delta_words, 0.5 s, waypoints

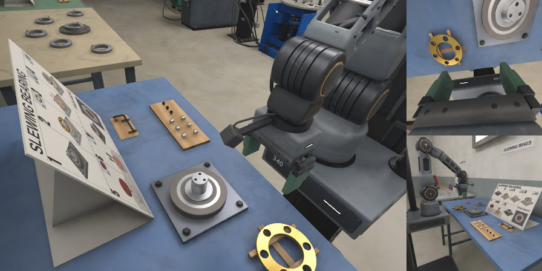R 151 318 315, 0 100 1, -55 -1 83, 94. Base. Camera 482, 5 63 77, 100 -8 0

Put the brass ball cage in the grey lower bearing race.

R right 23 down 26 near 36 tipaway 1 ccw 2 B500500500
